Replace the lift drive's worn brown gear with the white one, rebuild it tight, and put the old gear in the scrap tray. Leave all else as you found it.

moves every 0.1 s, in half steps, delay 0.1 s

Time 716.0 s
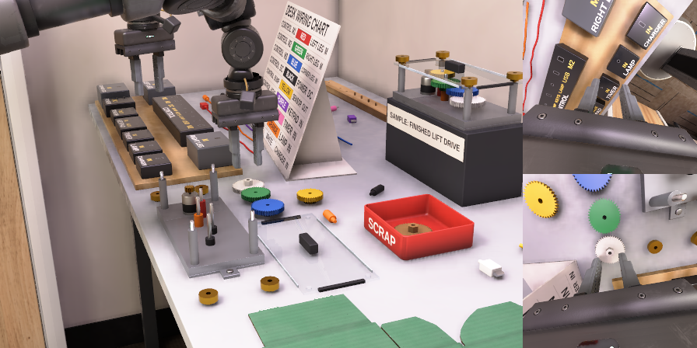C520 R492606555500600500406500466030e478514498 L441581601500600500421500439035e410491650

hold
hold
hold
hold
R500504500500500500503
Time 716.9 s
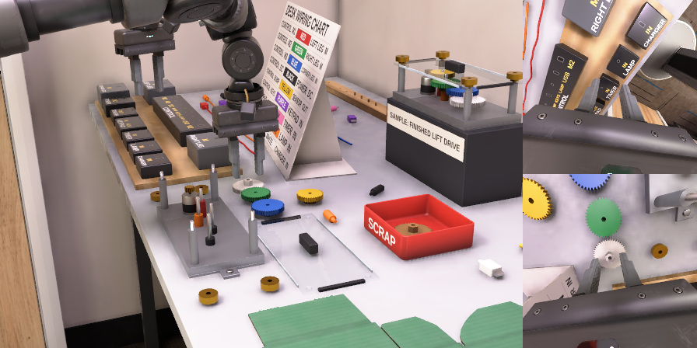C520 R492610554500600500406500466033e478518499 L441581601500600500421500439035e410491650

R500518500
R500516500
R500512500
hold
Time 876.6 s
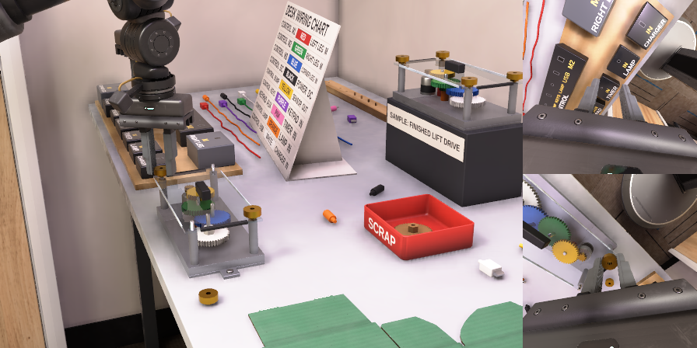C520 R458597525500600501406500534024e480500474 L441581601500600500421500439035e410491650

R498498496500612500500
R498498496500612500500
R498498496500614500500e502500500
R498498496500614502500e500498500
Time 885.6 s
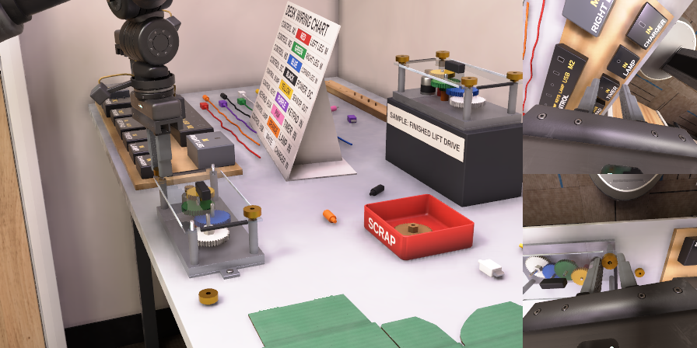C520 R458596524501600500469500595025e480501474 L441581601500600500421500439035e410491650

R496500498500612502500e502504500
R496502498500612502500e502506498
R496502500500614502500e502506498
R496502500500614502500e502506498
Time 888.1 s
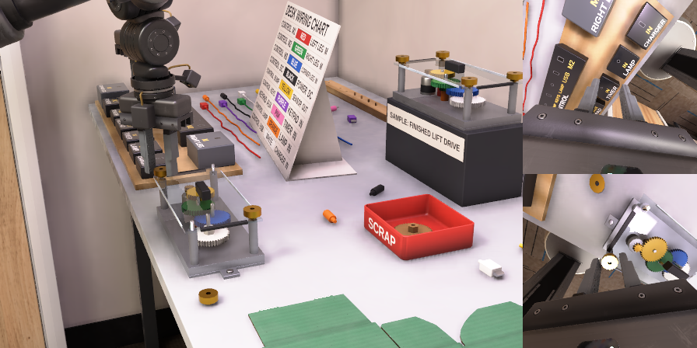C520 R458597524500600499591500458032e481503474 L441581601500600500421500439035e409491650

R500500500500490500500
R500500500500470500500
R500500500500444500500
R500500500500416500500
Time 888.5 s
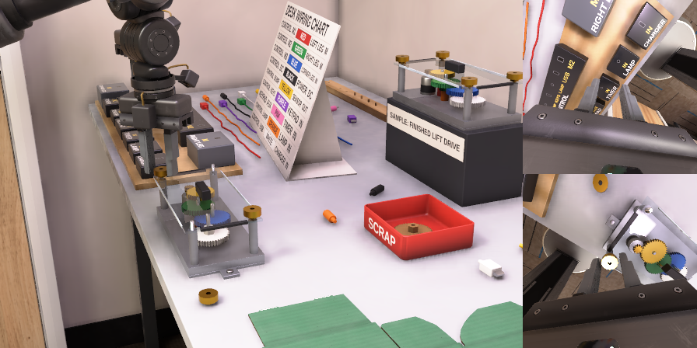C520 R458597524500600499594500466032e481503474 L441581601500600500421500439035e409491650

R498500500500396502500e498496498
R498500500500388502500e498494500
R500500500500388500500e498494500
R500500500500388500500e500496500
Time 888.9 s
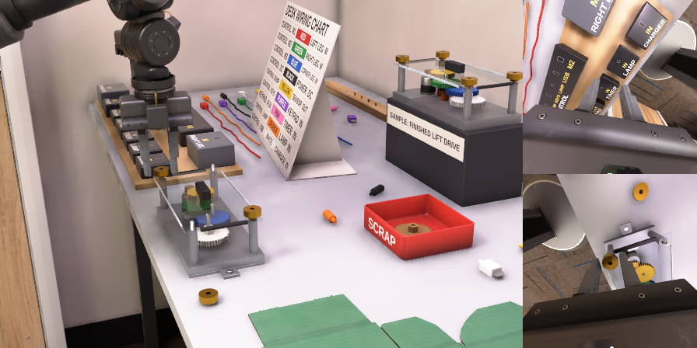C520 R458597524500600500594501533032e480503474 L441581601500600500421500439035e409491650

R500500498500388500500e500496500
R500498500500386500500e500494500
R500500500500388500500e498496500
R500500500500388500500e498496500
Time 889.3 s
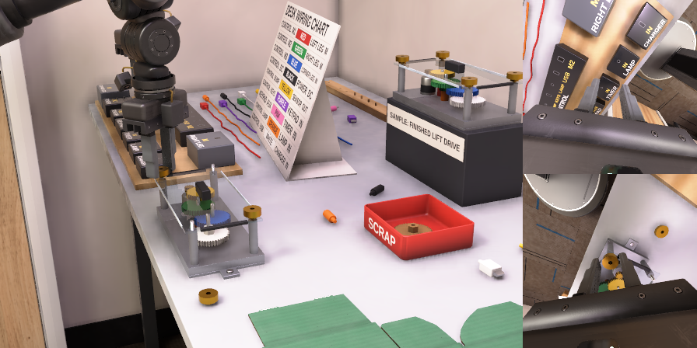C520 R458597524500600499542501591032e480502474 L441581601500600500421500439035e409491650

R500500500502388500500e500496500
R500500500502386500500e500496500
R500500500500386500500e498498502
R498500500500388500500e498498502
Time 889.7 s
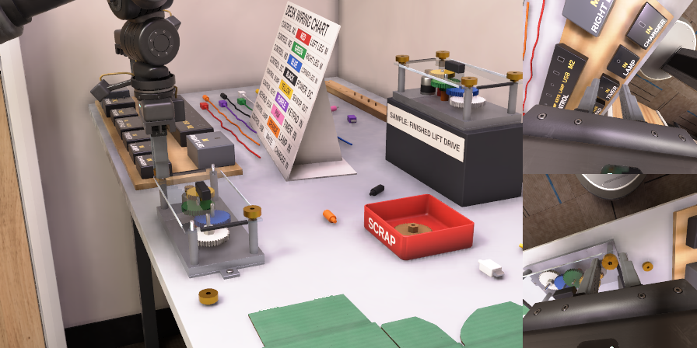C520 R458597524500600500463500593032e480501474 L441581601500600500421500439035e410491650

R498498500500388500500e498496502
R500500500500388500500e498496502
R500500500500386500500e498496500
R500500500500386500500e498496500
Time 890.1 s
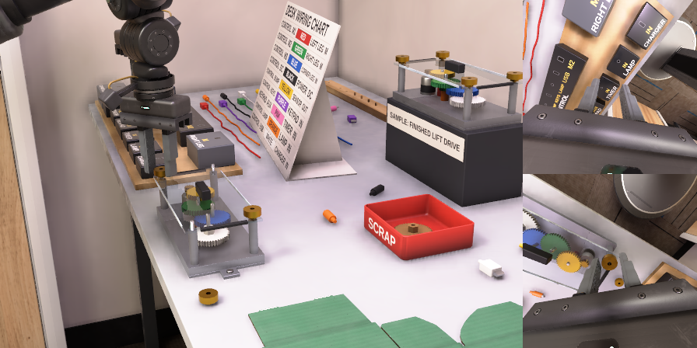C520 R458597524500600500404500528032e480500474 L441581601500600500421500439035e409491650

R500500498500388500500e500496500
R500500498500388500500e500498500
R500500500500388500500e500498500
R500502500500386500500e498498500
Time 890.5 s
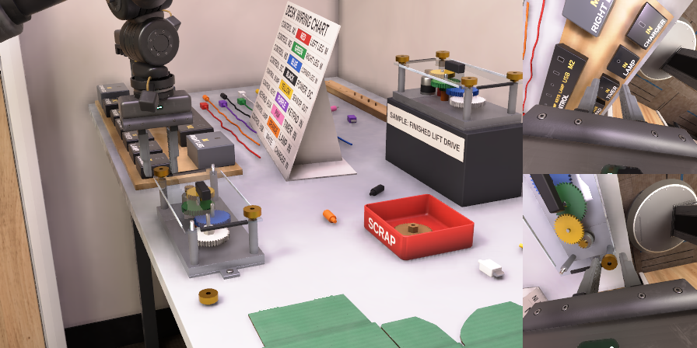C520 R458597524500600500408500460032e479499474 L441581601500600500421500439035e410491650

R500500500500388500500e498496500
R498500500500386500500e498496500
R498500500500394500500e498496502
R500500500500418500500
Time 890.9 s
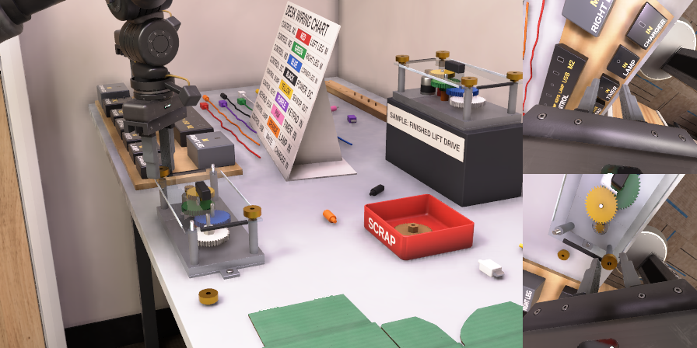C520 R458597524500600500466500406032e479499475 L441581601500600500421500439035e409491650

R500500500500444500500
R500500500500472500500
hold
hold
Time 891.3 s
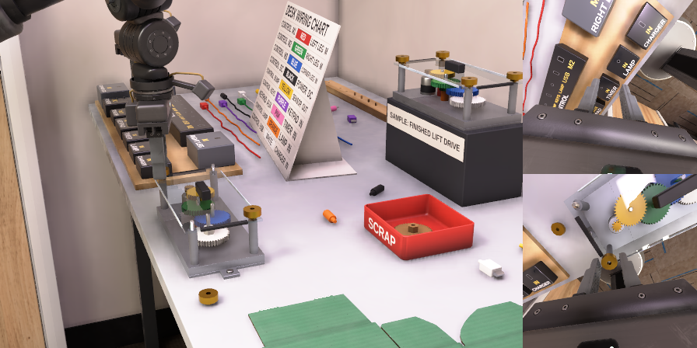C520 R458597524500600500509500400032e479499475 L441581601500600500421500439035e409491650

R500500500500500500496
hold
hold
R500500500500500500496
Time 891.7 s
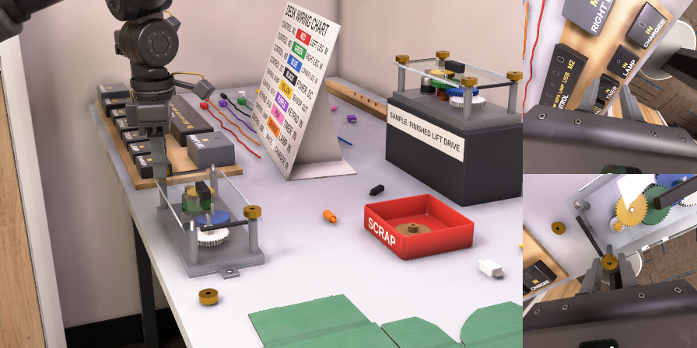C520 R458597524500600500510500401028e479499475 L441581601500600500421500439035e409491650

hold
R500500498500500500496
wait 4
R500498500500524500500
R500498500500550500500
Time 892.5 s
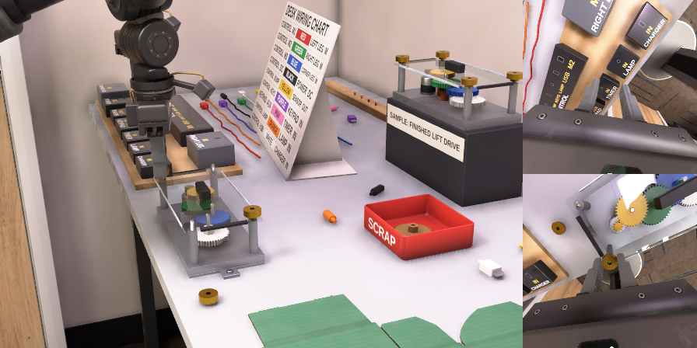C520 R458597524500600500510500401025e479499475 L441581601500600500421500439035e409491650

R500498500500578500500
R500498500500598500500e500498500
R500498500500610500500e500498500
R500498498500614500500e500500498
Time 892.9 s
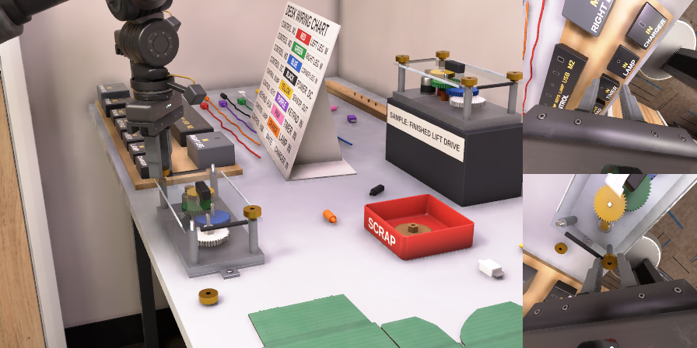C520 R458597524500600500461500408025e479499475 L441581601500600500421500439035e409491650

R500498498500614500500e502502498
R500496498500612500500e502500498
R500496498500614500500e502502498
R500498498500612500500e500502498
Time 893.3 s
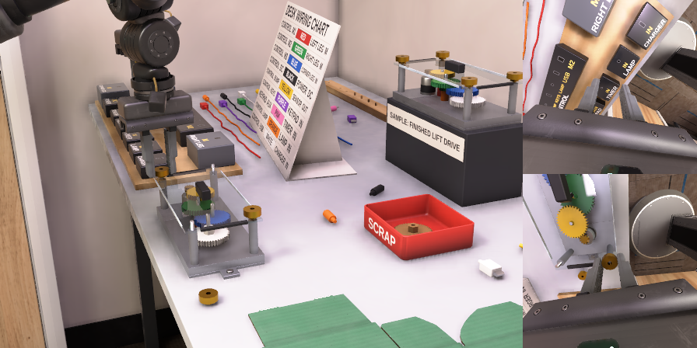C520 R458597525500600500406500465025e480500475 L441581601500600500421500439035e410491650

R500498498500614500500e500502498
R498498498500612500500e500502498
R498498496500612500500e502502498
R498496496500612500500e502500498
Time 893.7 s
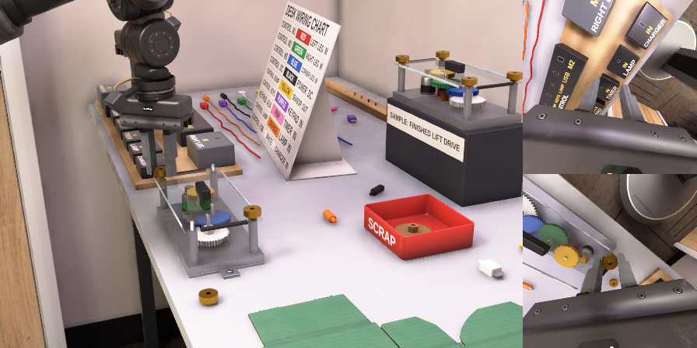C520 R458597525500600500410500543025e480501474 L441581601500600500421500439035e409491650

R498496498500614500500e500502500
R498496498500612502500e500502498
R498498500500614502500e500502498
R500498500498612500496e500502502
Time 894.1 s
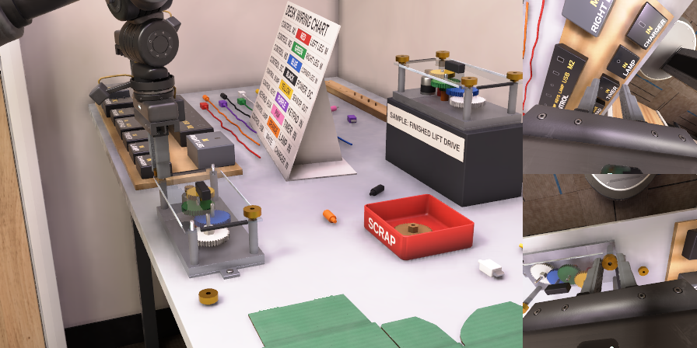C520 R458597524500600500468500595024e480501474 L441581601500600500421500439035e409491650

R500498500498614500500e500502502
R500498498500614500500e502502500
R500498498500614500500e502502500
R500498498500614500500e500502500
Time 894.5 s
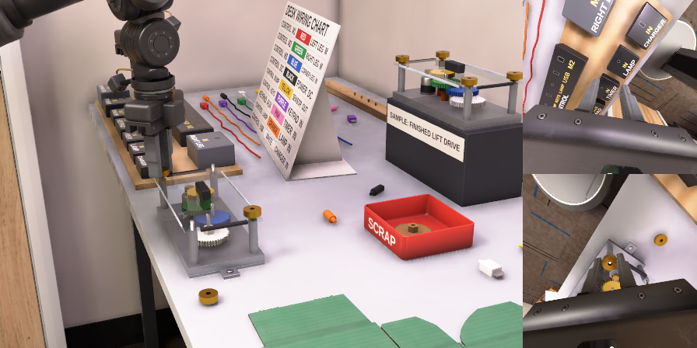C520 R458597524500600500555500583024e481502474 L441581601500600500421500439035e410491650

R500498498500612500500e500502498
R500498496500612500500e500504498
R500498496500612500500e500504498
R498498496500610500500e500502500
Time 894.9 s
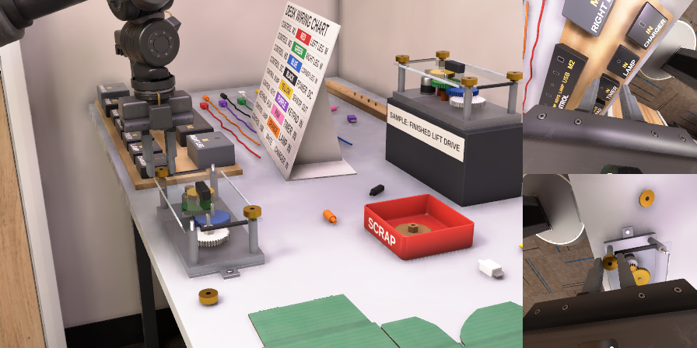C520 R458597525500600500596500528024e481503474 L441581601500600500421500439035e410491650

R498498496500590500500e500502500
R498498496500566500500
R498498496498536500500
hold
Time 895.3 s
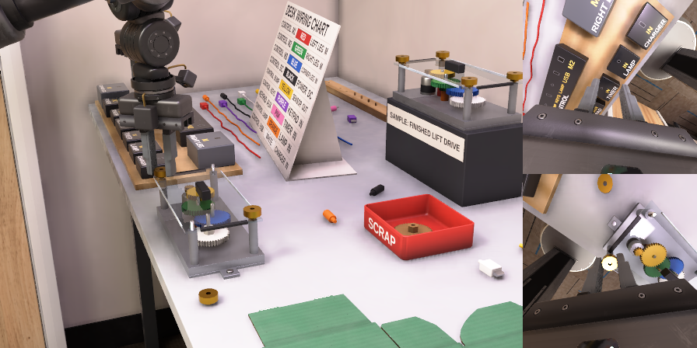C520 R458597525500600500593500464024e481504473 L441581601500600500421500439035e410491650

R498498496500502502500
hold
hold
R500500498500500500500
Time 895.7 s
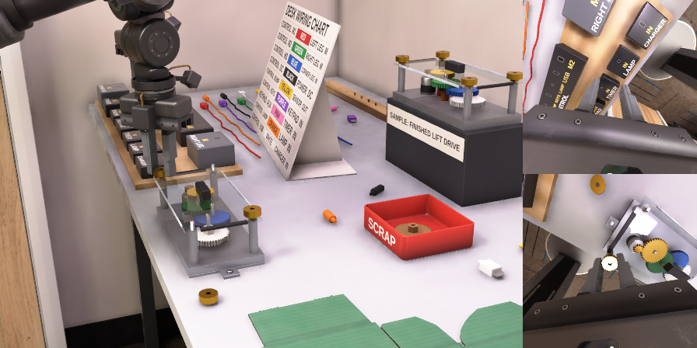C520 R458597525500600500591500458024e481504473 L441581601500600500421500439035e410491650

hold
hold
hold
R500500500500500500500
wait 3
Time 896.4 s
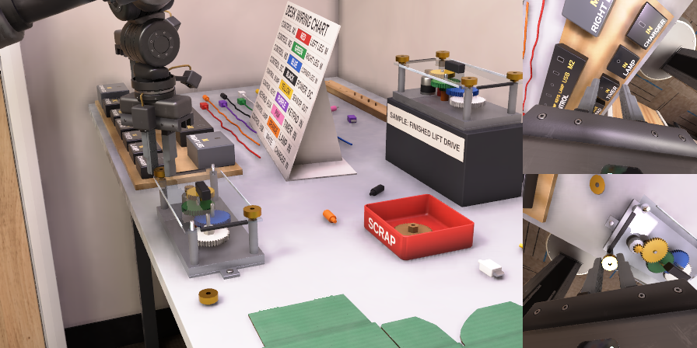C520 R458597525500600501590500457024e481504473 L441581601500600500421500439035e410491650

R500500500500500500515
R500500500500500500508
hold
R500500500500500500496
